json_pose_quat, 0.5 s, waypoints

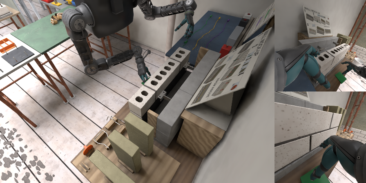R 333 30 813, 44 17 -88, 60 -79 15, 96, tips 15 -12 123, 24 101 126, 6 107 125, -10 40 66. L 323 370 1040, -14 -70 -70, -96 27 -9, 96, tips 15 12 123, 21 -106 124, 4 -106 125, -13 -107 122. Base. Camera 905 -542 1672, -50 39 -78, 67 74 -6
{"right": {"position": [0.333, 0.030, 0.813], "rotation": [0.006, -0.913, -0.327, -0.245], "gripper": 0.096, "thumb": [0.015, -0.012, 0.123], "index": [0.024, 0.101, 0.126], "middle": [0.006, 0.107, 0.125], "ring": [-0.010, 0.040, 0.066]}, "left": {"position": [0.323, 0.370, 1.040], "rotation": [0.282, 0.542, -0.747, 0.264], "gripper": 0.096, "thumb": [0.015, 0.012, 0.123], "index": [0.021, -0.106, 0.124], "middle": [0.004, -0.106, 0.125], "ring": [-0.013, -0.107, 0.122]}, "base": [0.000, 0.000, 0.000]}

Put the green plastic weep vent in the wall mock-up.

{"right": {"position": [0.314, 0.047, 0.792], "rotation": [-0.002, -0.820, -0.563, -0.104], "index": [0.024, 0.106, 0.124], "middle": [0.006, 0.106, 0.125]}}
